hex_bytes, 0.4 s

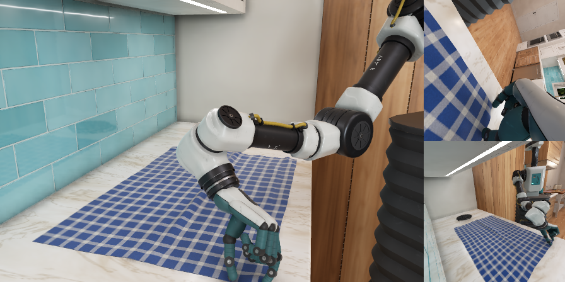R 61 361 485, -12 88 -45, 96 -1 -28, 24, tips 14 20 125, 15 74 125, 6 44 75, -10 40 67, -21 39 60. Camera 376, 0 27 96, 100 0 0

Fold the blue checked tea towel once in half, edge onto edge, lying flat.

81C7C37F7800800800BD5800800800800800800800800800800800800800800800
